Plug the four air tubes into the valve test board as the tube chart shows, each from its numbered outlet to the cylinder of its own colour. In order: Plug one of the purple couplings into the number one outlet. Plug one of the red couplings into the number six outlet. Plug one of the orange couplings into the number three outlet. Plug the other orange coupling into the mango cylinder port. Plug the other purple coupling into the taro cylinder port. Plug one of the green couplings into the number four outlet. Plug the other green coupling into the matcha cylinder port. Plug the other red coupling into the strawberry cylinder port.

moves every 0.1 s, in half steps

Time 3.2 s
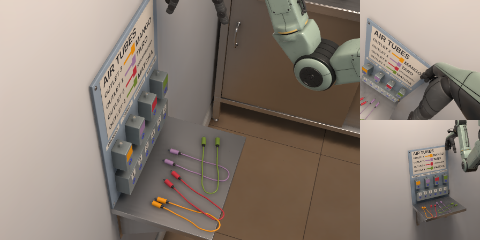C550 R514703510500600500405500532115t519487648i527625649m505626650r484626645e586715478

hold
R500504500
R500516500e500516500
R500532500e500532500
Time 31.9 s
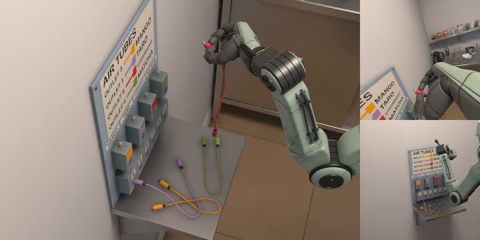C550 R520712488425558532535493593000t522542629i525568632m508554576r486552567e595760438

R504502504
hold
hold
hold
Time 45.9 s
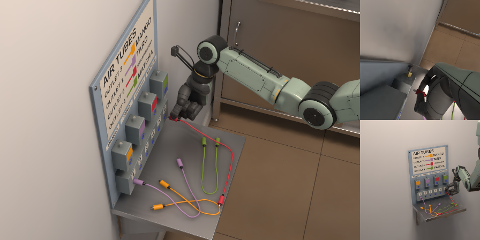C550 R499805509447556436523582553000t520543629i524568632m508554575r486552567e595749476

R500500500
R500502500499498503500
R500502500500496504500
hold
R498500501
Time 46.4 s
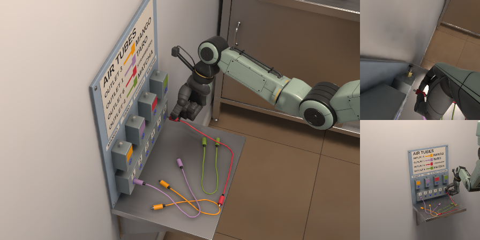C550 R499805509447555435520582553000t520543629i524568632m508554575r486552567e596749476

hold
hold
hold
R499498498
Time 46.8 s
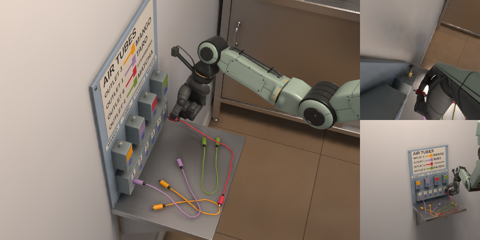C550 R499805509447555435520582553000t520543629i524568632m508554575r486552567e596749476

R497498499
R494500501499500498500
R493500504
R493500504
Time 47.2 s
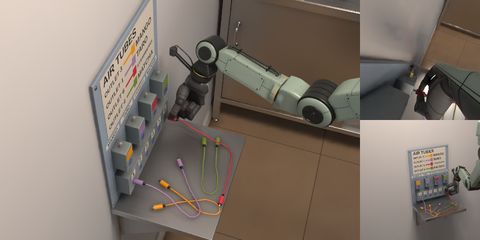C550 R498805509448555435521582553000t520543629i524568632m508554575r486552567e594747477

R495500503
R494498501t503512494i503487492m500500501
R493498504t503515492i503485490
R493498504t504517491i504483489
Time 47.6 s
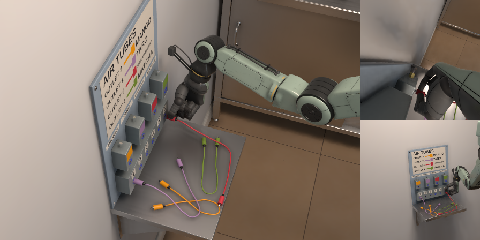C550 R497805510448555435521582553000t520543629i526568632m508554576r486552567e593746478

R491498504t504519489i502481487
Rt505521488i502479486
Rt506523486i505477483
hold
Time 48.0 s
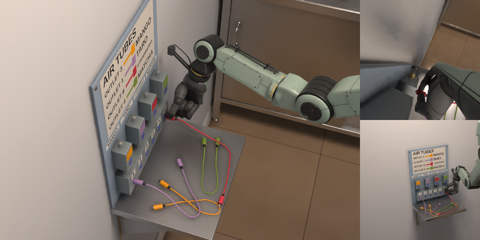C550 R496805510448555435521582553000t519543628i524568632m508554576r486552567e593746478

hold
R492498502
R488498504
R487498504
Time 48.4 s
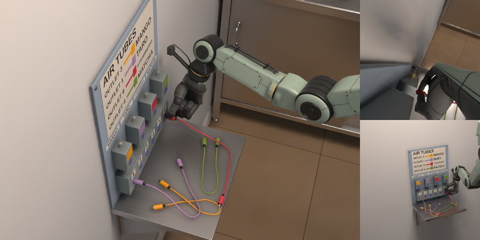C550 R496805510448555435521582553000t519543628i525568632m508554576r486552567e592745478

R487498504
R485498505
R481498507
R481496507
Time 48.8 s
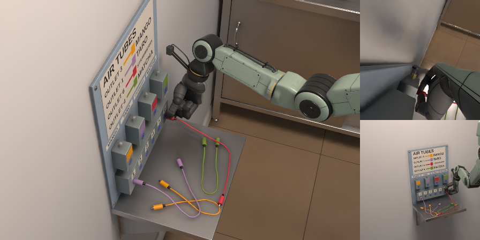C550 R496805510448555435521582553000t518543628i524568632m508554576r486552567e591744479

R479496508
R484498508
R482496509503500501500
hold
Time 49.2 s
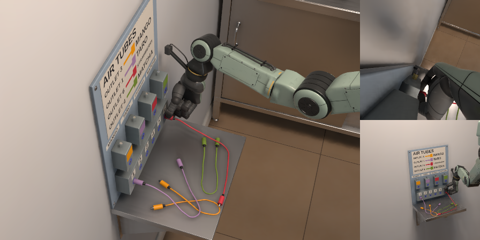C550 R494805511448555435521582553000t518543628i524568632m508554576r486552567e590742479

hold
R487498506
R491498504
R493498504
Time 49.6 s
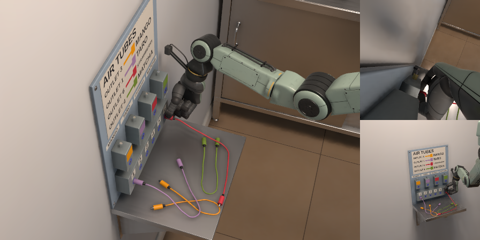C550 R494805511448556435521582553000t517543628i524568632m508554576r486552567e591743479

hold
hold
R495498503t506517491i504482489
Rt502506498i501493497
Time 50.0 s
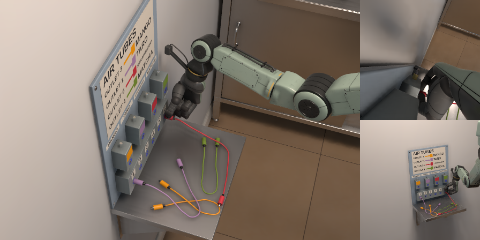C550 R494805511448556435521582554000t518543628i524568632m508554576r486552567e591744479

R496498502t500499500i501500500
R498498501i500501500
Rt500499500
R502498499t500499500i499501500
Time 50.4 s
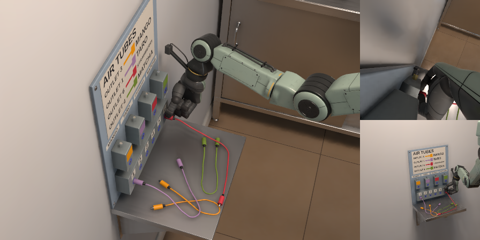C550 R494805511448556435521582554001t517542628i524570632m508554576r486552567e591744479

R516488501t500497500i499503500
R530476503t502493500i500508499m500499504r500499504
R536468491506500499500t503491500i499511497m500499507r500497507
R533468477514502497500t503494500i499508498m500500507r500497508
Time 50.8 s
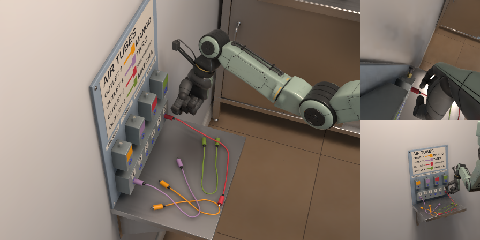C550 R500800511448557437521580555010t519536628i524577631m508553580r486550570e596749476

R531470467517502498500t503498500i500502499m500500507r500498508
R528472462521502496500m500499506
R519476444529502495500m500499505r500500504
R512480425538504492500
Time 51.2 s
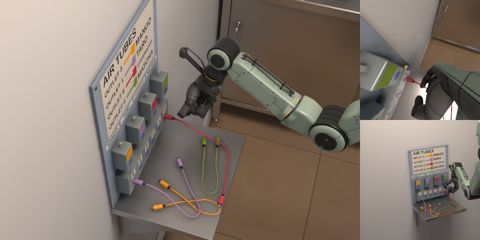C550 R506794501448571452525566571013t522534628i524579630m508552588r487548579e602759465

R501490412543504492500m500500502
R488502403543504492500
R480514401543506492500
R476524402544506494500
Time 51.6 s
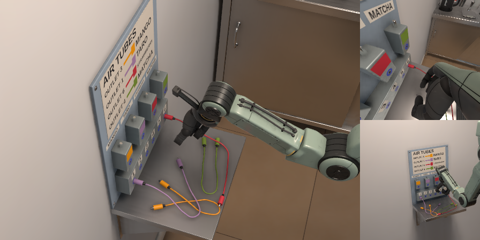C550 R504795482451585481532538587013t522534628i524579630m508552590r486548580e605765447

R474534406544506494500
R474546408546506493500
R478552419543504492500
R482554442533504495500
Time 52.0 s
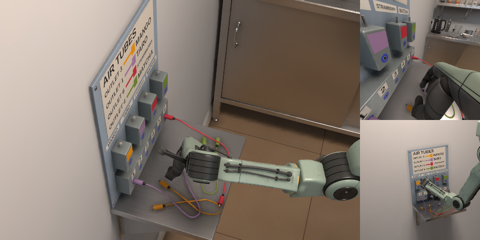C550 R500804466455589509536509593013t522534628i524579630m508552590r486548580e603765433

R488548468519502497500
R495540485508500498500
R499528494
R502514499498500501500
